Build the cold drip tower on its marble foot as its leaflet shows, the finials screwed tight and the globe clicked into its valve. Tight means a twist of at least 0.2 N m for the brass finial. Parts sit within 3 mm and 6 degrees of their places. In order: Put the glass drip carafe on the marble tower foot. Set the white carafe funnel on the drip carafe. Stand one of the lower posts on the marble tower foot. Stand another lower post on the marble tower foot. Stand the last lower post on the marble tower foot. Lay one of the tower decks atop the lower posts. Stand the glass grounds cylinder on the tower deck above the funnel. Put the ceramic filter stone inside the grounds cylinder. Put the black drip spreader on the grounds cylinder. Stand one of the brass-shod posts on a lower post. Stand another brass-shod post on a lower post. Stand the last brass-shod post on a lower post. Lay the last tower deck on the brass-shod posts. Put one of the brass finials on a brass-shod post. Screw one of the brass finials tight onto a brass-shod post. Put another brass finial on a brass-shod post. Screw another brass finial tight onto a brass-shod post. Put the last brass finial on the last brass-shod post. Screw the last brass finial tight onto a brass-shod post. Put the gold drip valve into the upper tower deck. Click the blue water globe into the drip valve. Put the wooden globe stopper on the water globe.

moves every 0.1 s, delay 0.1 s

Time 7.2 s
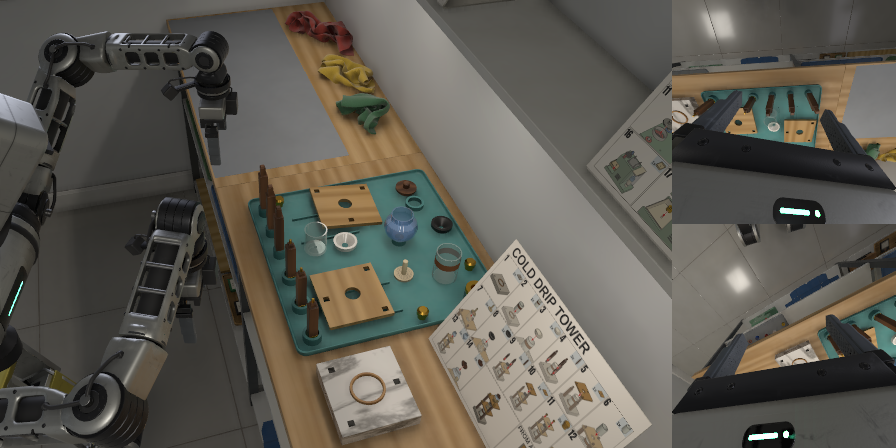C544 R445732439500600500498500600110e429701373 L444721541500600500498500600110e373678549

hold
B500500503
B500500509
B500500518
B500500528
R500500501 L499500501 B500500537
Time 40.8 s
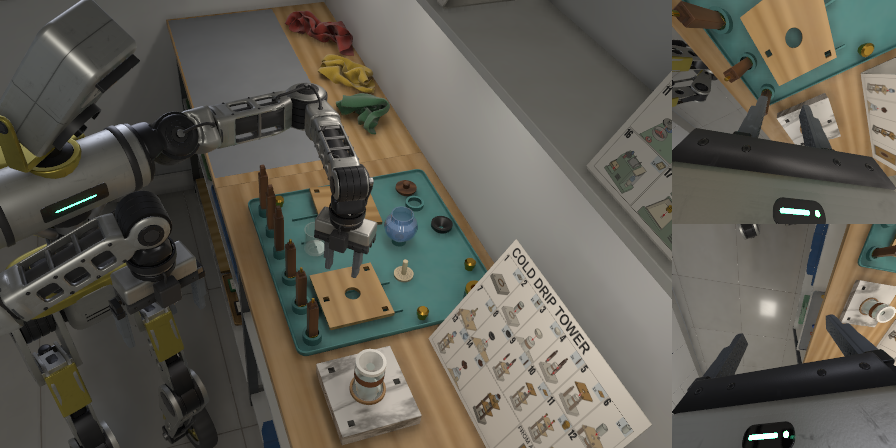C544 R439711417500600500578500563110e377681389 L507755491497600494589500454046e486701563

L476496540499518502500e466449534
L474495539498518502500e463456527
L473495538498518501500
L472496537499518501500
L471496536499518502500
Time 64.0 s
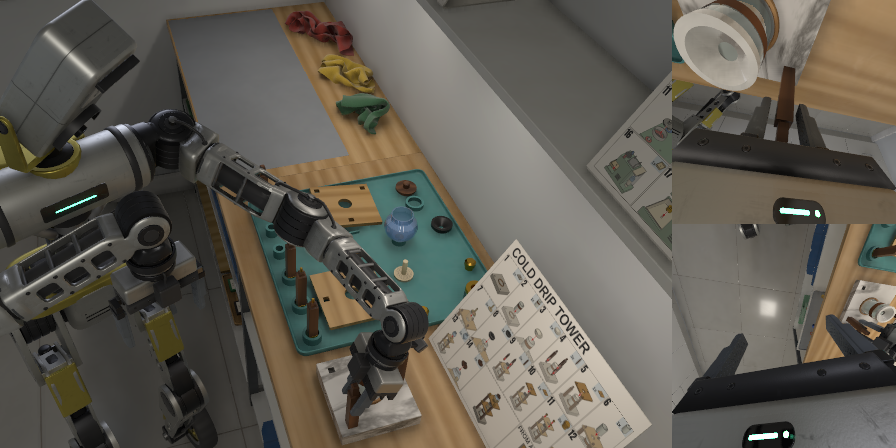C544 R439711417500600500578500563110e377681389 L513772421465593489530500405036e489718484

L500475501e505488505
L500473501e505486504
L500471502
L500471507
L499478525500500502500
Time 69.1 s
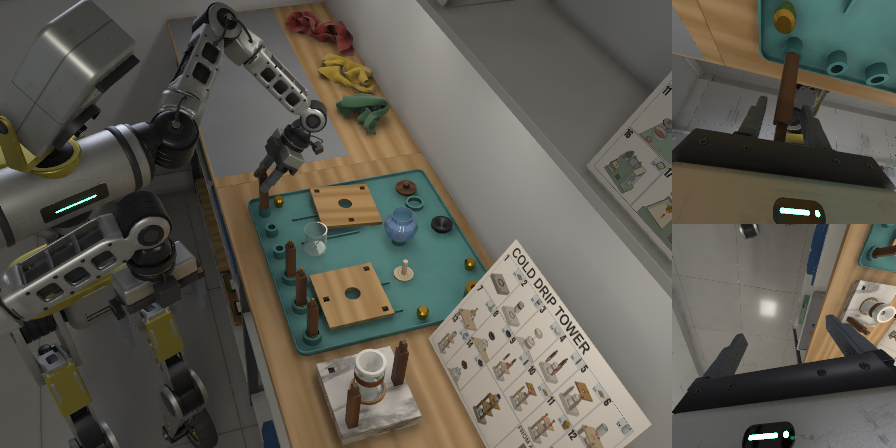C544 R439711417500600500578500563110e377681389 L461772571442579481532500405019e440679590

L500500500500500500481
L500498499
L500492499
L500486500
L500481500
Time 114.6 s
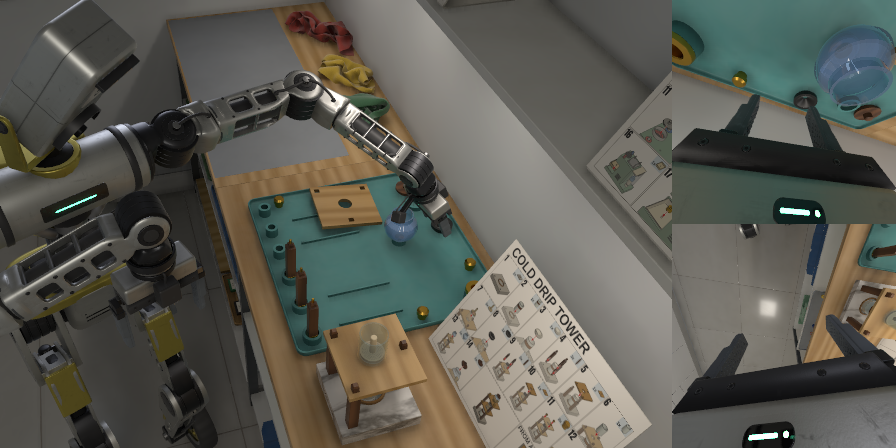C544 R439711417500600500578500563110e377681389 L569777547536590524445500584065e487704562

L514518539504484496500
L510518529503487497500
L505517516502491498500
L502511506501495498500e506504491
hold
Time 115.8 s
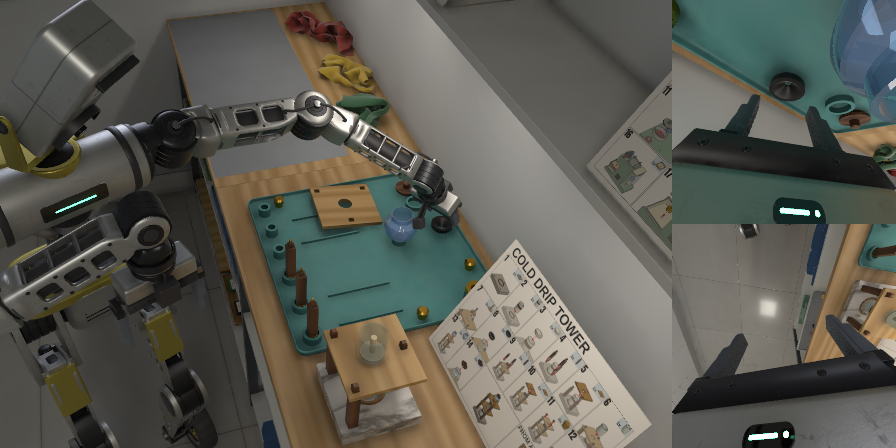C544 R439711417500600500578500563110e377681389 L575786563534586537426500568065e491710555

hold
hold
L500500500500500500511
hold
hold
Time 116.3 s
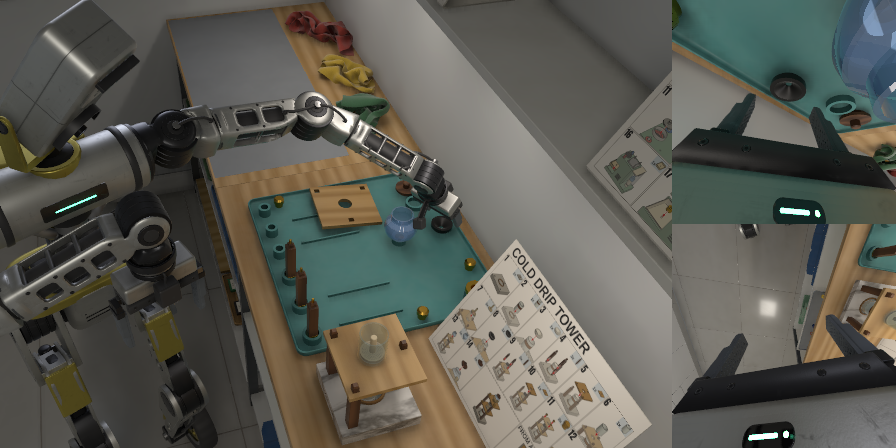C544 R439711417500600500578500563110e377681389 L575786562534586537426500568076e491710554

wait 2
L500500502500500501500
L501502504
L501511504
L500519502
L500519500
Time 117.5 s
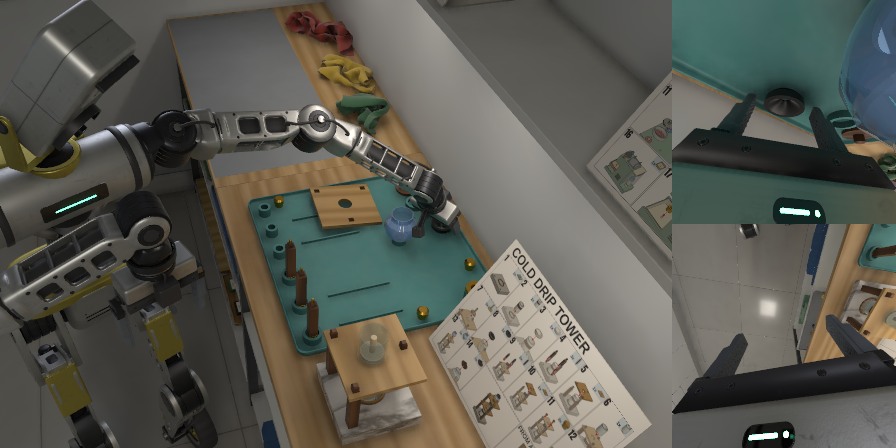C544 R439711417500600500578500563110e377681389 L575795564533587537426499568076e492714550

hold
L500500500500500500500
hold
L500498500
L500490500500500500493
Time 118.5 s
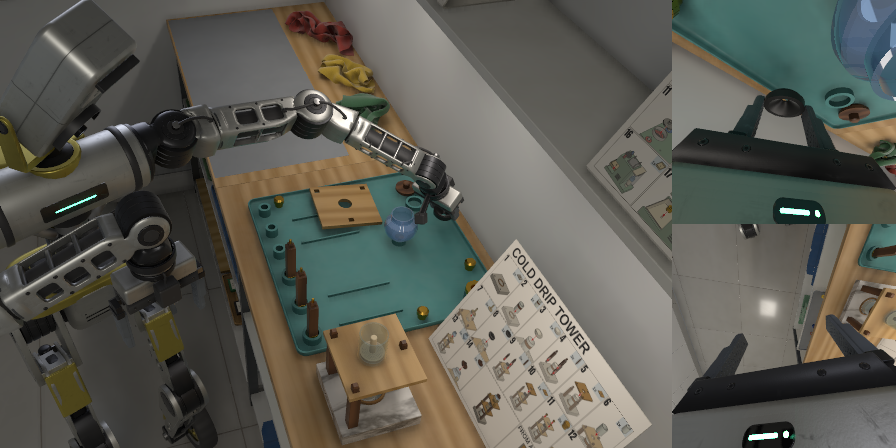C544 R439711417500600500578500563110e377681389 L575782564533587537426500567053e491708556

hold
hold
L496495491500503500500
L492490479500506500500
L487486466500509500500
L484484457500512500500
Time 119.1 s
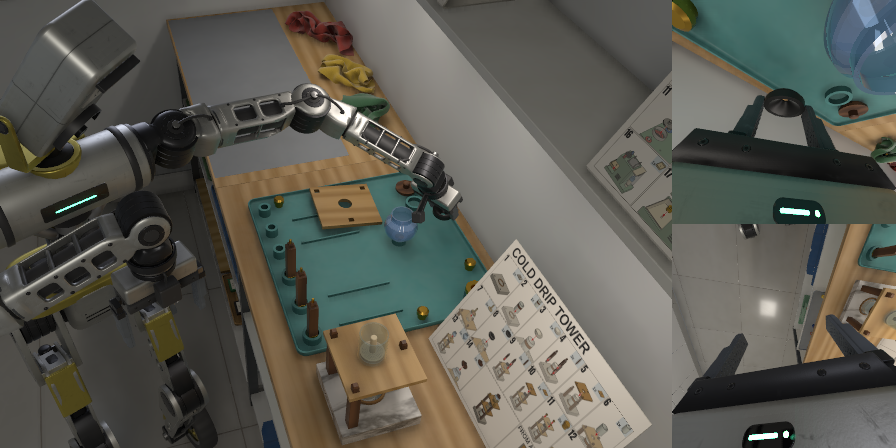C544 R439711417500600500578500563110e377681389 L572778555536587535432499573053e488705560

L482483453500514500500
L481483452500515500500
L481482451500515500500
L481482451499514501500
L481483452500514501500
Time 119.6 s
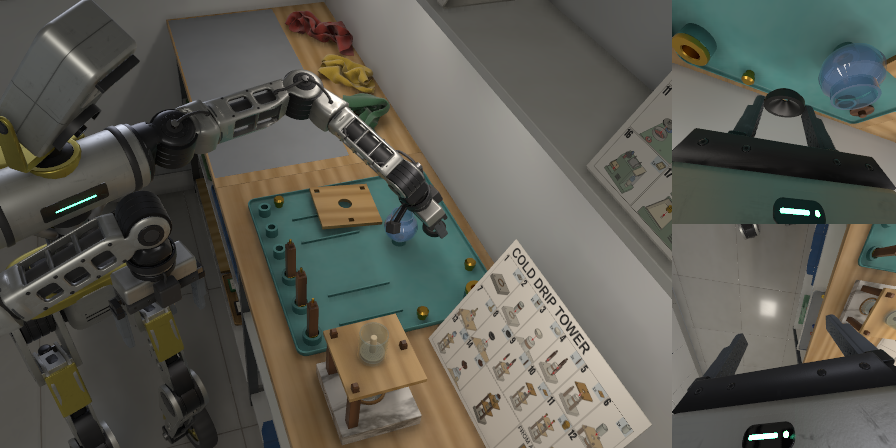C544 R439711417500600500578500563110e377681389 L562770532544586525452500588053e486702564

L482483452500515500500
L482483451500515500500
L481483451500515500500
L481483451500514500500
L481482451499514501500
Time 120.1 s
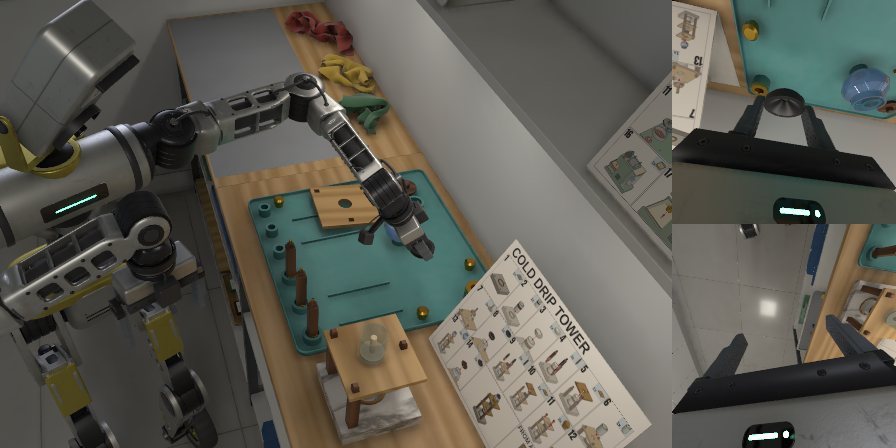C544 R439711417500600500578500563110e377681389 L551759503549586510480499598053e489703560

L480482452500515501500
L480483452500515500500e511502482
L481483451499514500500e511501479
L481482451500514500500e512500475
L480483452500515500500
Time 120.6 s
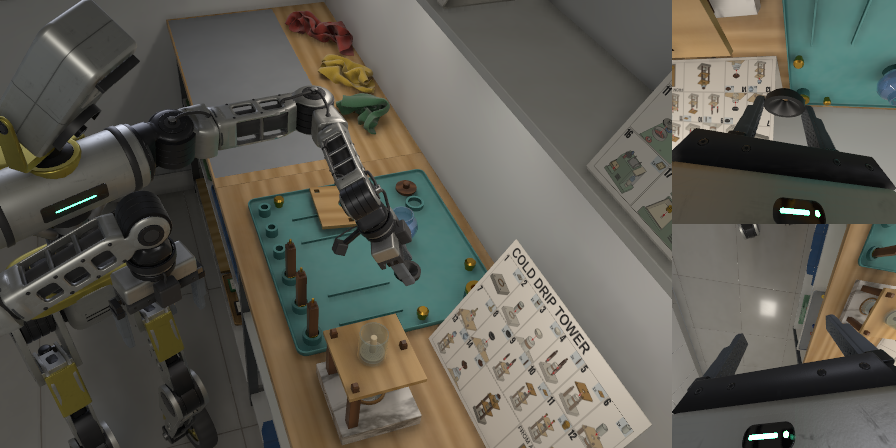C544 R439711417500600500578500563110e377681389 L540749476550587496508500600053e494705548

L480483452500515500500
L480482452500514500500
L480482451499514500500
L480484451499515500500
L481487454500514500500
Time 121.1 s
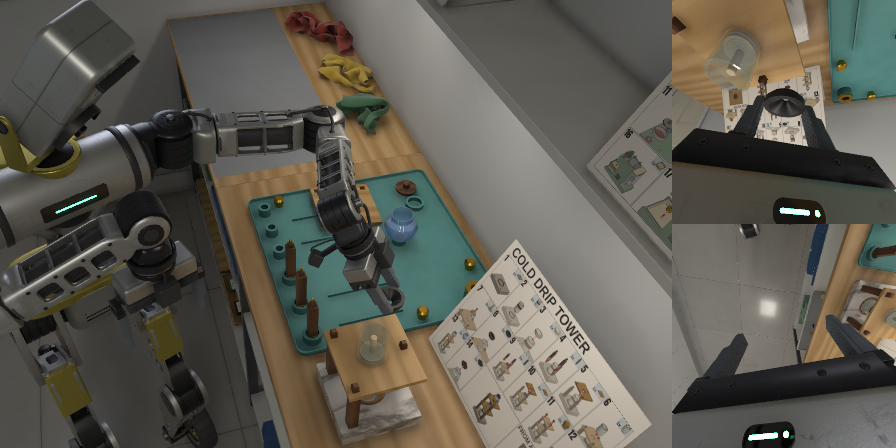C544 R439711417500600500578500563110e377681389 L528740450547587482535500594053e499705531

L486498468500511500500
L492510482500507500500
L497510493499504500500
hold
L500500500500500500500
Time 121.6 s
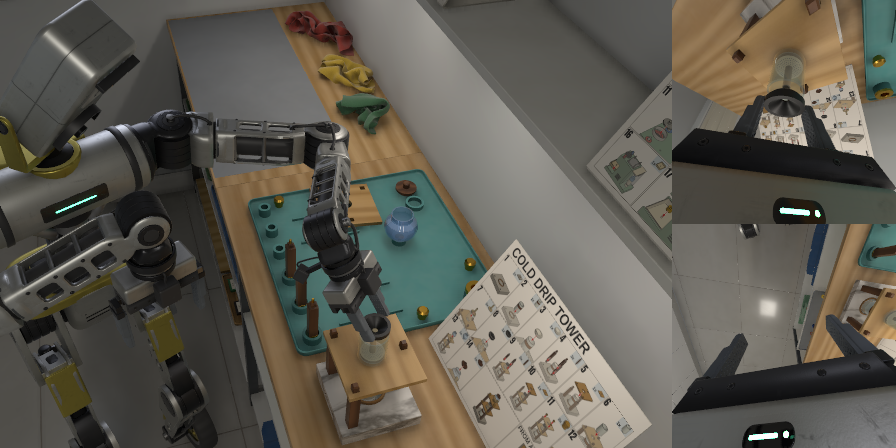C544 R439711417500600500578500563110e377681389 L524741440544586477546500589053e500706524

hold
hold
L500502501
L500505501
L500506500501499500500e500499500
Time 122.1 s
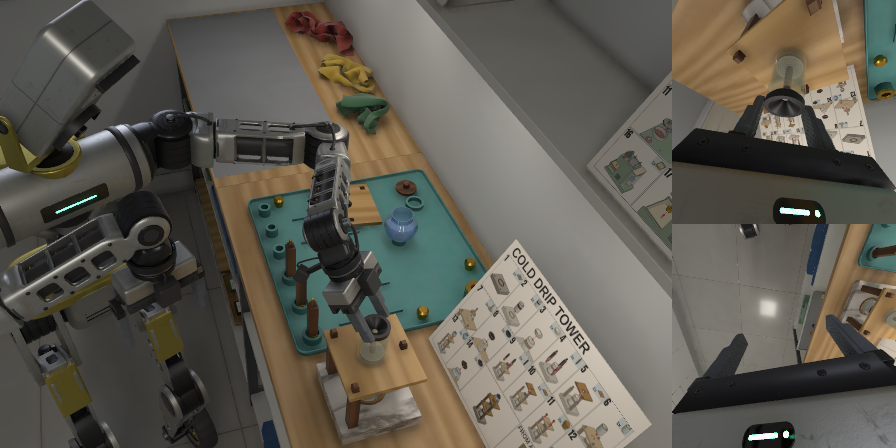C544 R439711417500600500578500563110e377681389 L524742440545587477546500589053e500706524

L500505500e500499499
L500504500500500500500e500500500
L500505500e500501501
L500504500
L500504500
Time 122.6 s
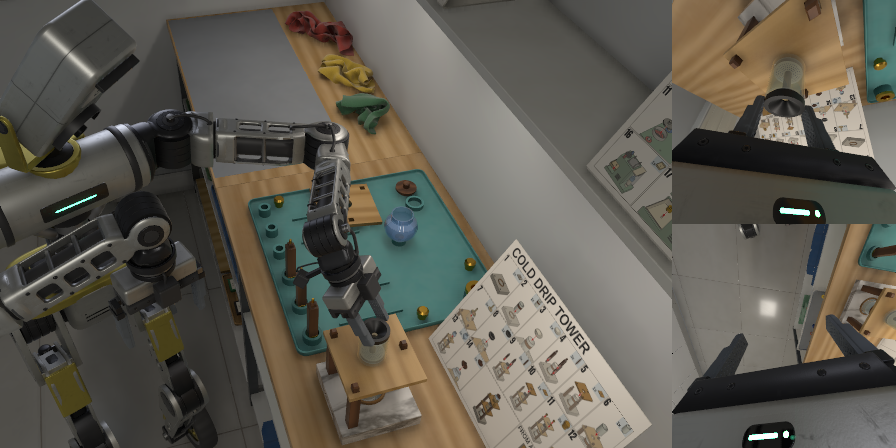C544 R439712417500600500578500563110e377681389 L524745440545587478545500589053e500706524

hold
hold
L500502500500500500515
hold
hold
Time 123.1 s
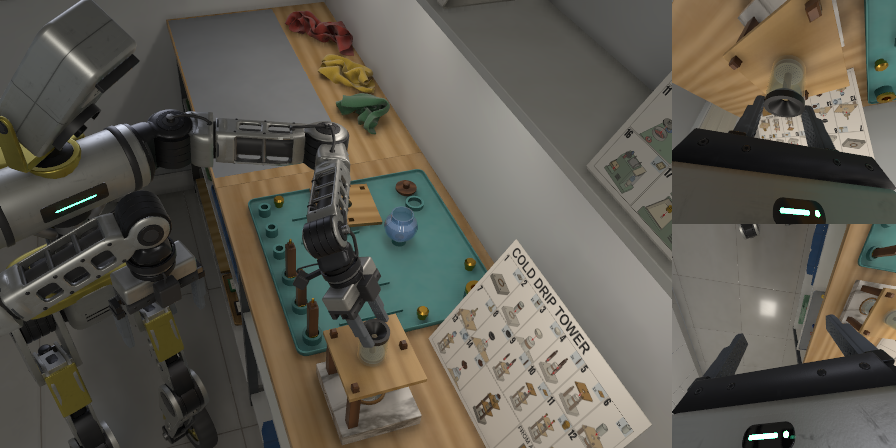C544 R439711417500600500578500563110e377681389 L524746440545587477545500589068e500707524

hold
hold
hold
L500491500
L499482501501501500500
L493482506502505503500
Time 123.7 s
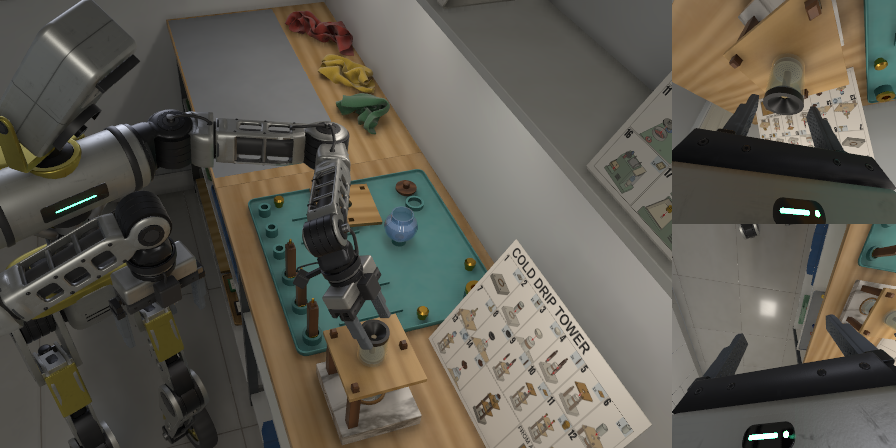C544 R439711417500600500578500563110e377681389 L524741441544587478547499588068e500706524

L488488513503509505500
L484498519504512507500
L481508522505514508478
L479513523506514508500
L479514523506514508500
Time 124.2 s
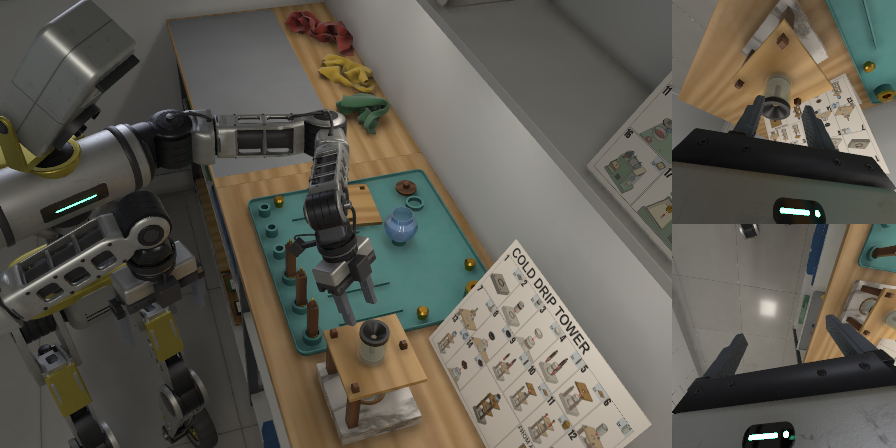C544 R439711417500600500578500563110e377681389 L514743452526594477566499575046e499705534

L480514523507514507500
L480515524507515507500
L480514524507515507500
L480514524508514506500
L481514524509514505500
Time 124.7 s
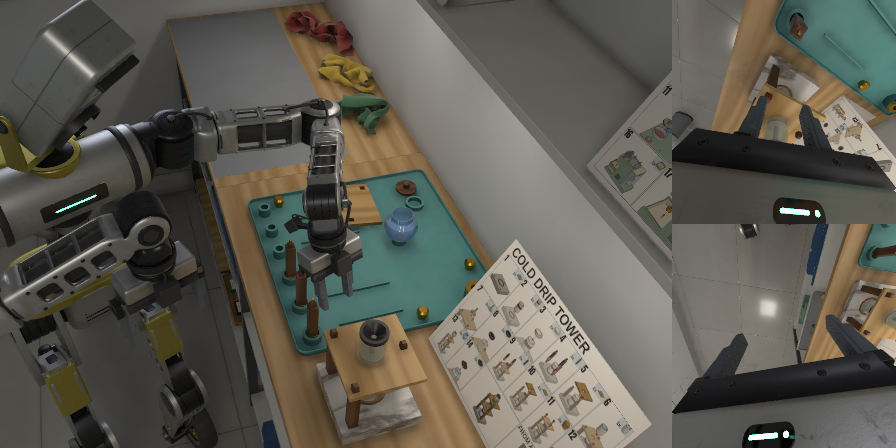C544 R439711417500600500578500563110e377681389 L504750463511598484583500556046e496705544

L481514524509514505500
L482515523509514505500
L484516521508514504500
L489516514507511503500
L494514508505507502500
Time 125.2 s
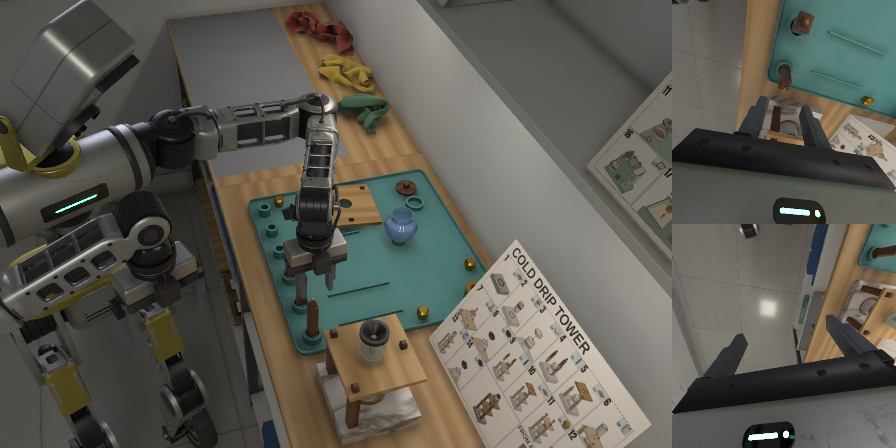C544 R439711417500600500578500563110e377681389 L495758475501600498594499533046e494706548

L498508503503504501500
hold
hold
hold
L500500500
L501505500499499501500
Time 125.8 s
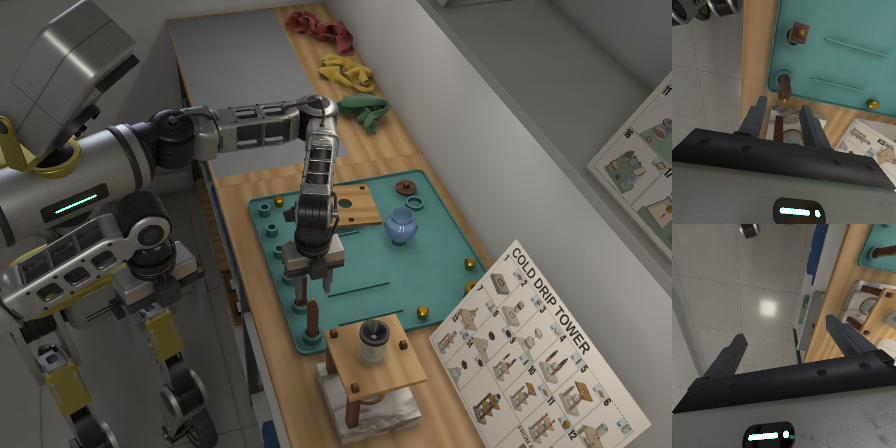C544 R439711417500600500578500563110e377681389 L495760475501600500595499530046e495706547

L502513500499497501500
L502521500
L500527499500498500500e501501498
L500528499e501501498
L500523500e500506498
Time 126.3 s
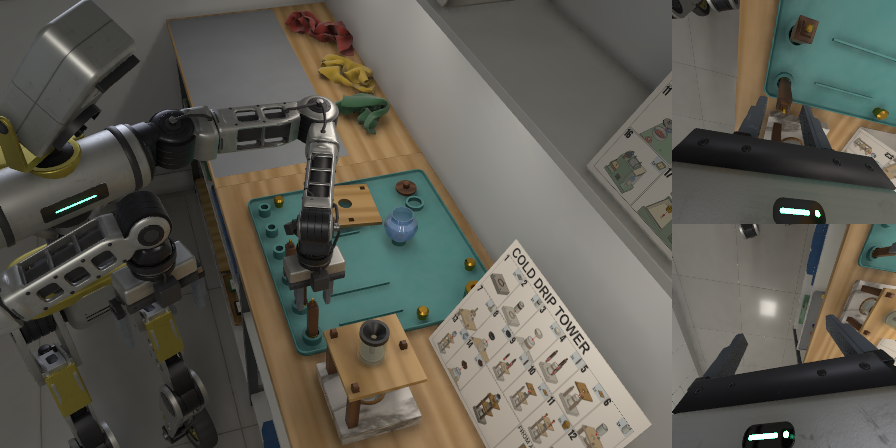C544 R439711417500600500578500563110e377681389 L495771475500600500594500534046e495708547

L500518501e500505499
L500513500
L500508500
hold
hold
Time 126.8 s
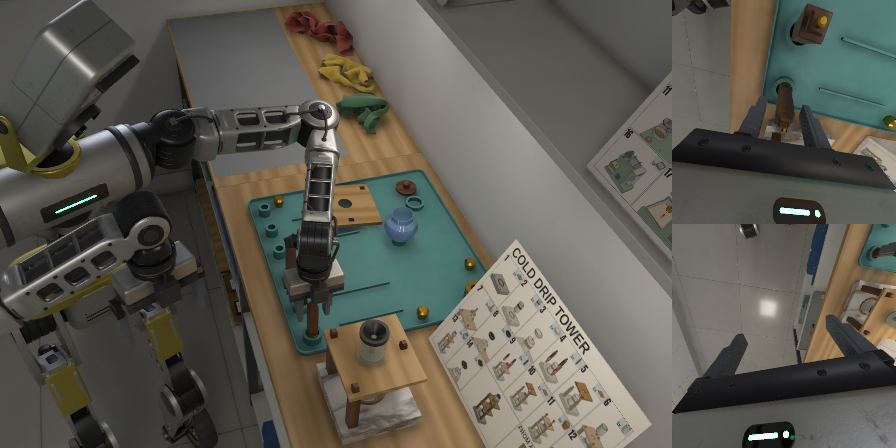C544 R439711417500600500578500563110e377681389 L495778475500600500594500533046e495709547

L500499500500500500460
L500500500500500500460
L500500500500500500460
L500500500500500500480
L500499500
L500493500
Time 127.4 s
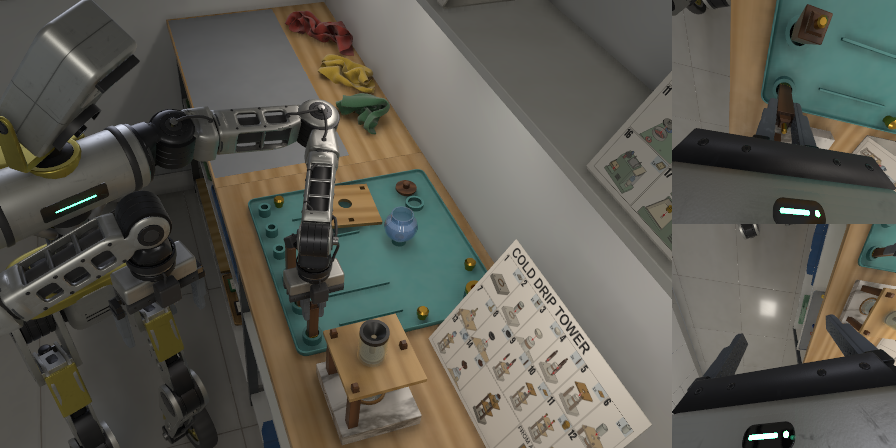C544 R439711417500600500578500563110e377681389 L495778475500600500594500533019e495709547

L501486500
L500481500
L500479500
L500476500
L500476500
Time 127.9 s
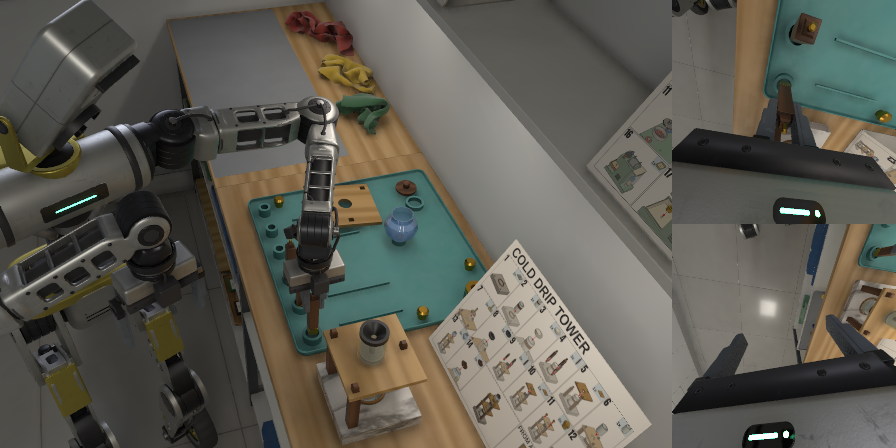C544 R439711417500600500578500563110e377681389 L496768475500600499594500533019e494707548

L500485500
hold
hold
hold
L505489498
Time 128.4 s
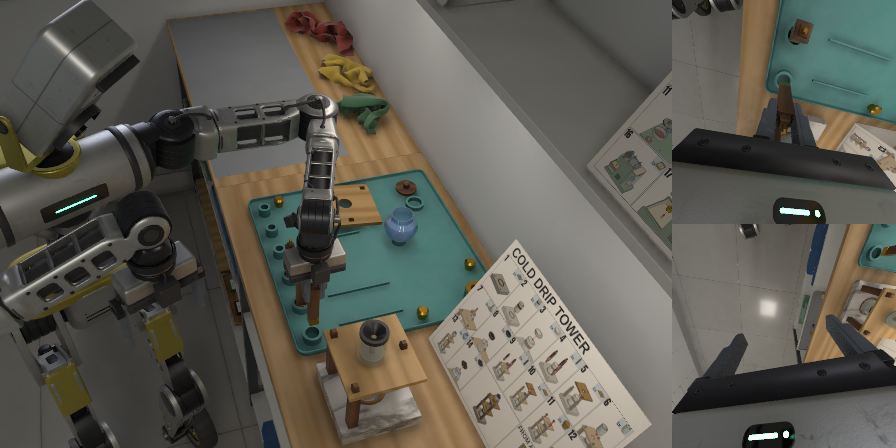C544 R439711417500600500578500563110e377681389 L496764475500600500594500533019e494706548

L512478497500501500500
L526471496
L539470494
L545470490
L545470487
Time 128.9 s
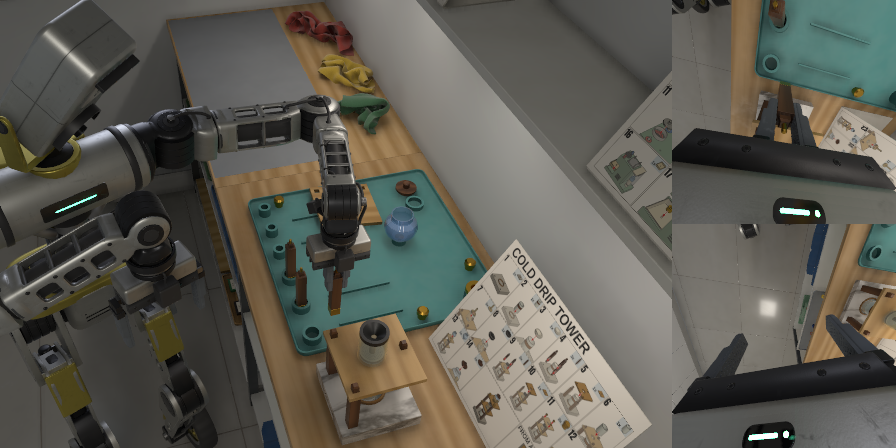C544 R439711417500600500578500563110e377681389 L511749472499600500595501533019e497704542

L543470481500501499500
L539470475
Re500500500 L534471468e507486453
L530472462500501499500e503481448
L527480458e499483442
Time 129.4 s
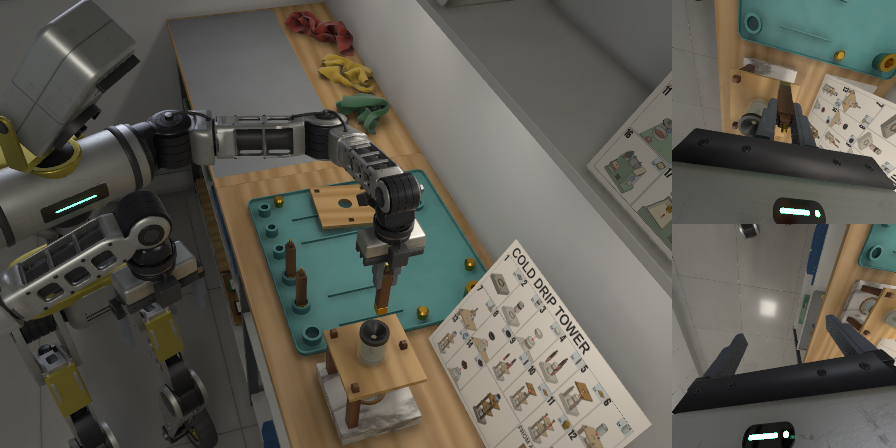C544 R439711417500600500578500563110e377681389 L531733457498600499595502531019e500698519

L524491458
L516507472
L508519487
L503516497
hold
